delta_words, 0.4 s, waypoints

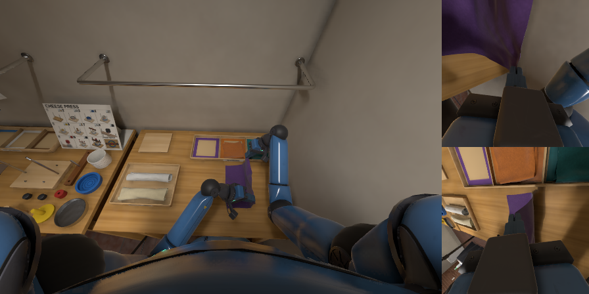R 147 678 445, -46 88 7, 89 46 7, 2. L 140 682 211, 80 60 2, 60 -80 1, 2. Base. Camera 832, 0 80 59, 100 0 0

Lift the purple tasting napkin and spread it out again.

R right 10 down 17 tipaway 1 tipright 5 close 2 L right 10 down 16 away 1 tipleft 1 close 2 B500500500
